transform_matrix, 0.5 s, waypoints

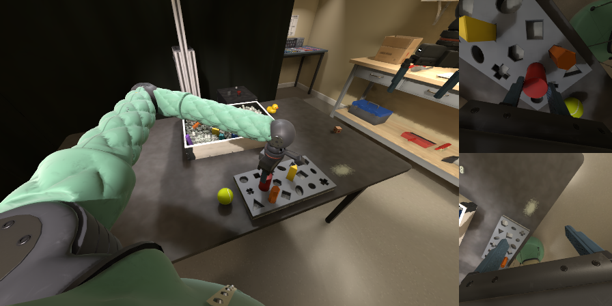R 834 -305 399, 0 0 -100, 0 -100 0, 110. L 552 58 107, 2 3 -100, -96 28 -1, 44. Base. Head 24 42. Camera 139 33 588, 67 30 -68, 41 -91 -1
right matrix: 1.000 0.000 -0.002 0.834 0.000 -1.000 0.000 -0.305 -0.002 0.000 -1.000 0.399; gripper: 0.110
left matrix: -0.281 -0.960 0.021 0.552 -0.959 0.281 0.034 0.058 -0.038 -0.010 -0.999 0.107; gripper: 0.044
base: 0.000 0.000 0.000
head: 0.423 0.736

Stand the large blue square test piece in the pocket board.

right matrix: 1.000 0.000 -0.003 0.834 0.000 -1.000 -0.001 -0.305 -0.003 0.001 -1.000 0.399
left matrix: -0.280 -0.960 0.024 0.553 -0.959 0.281 0.033 0.058 -0.038 -0.014 -0.999 0.107; gripper: 0.059
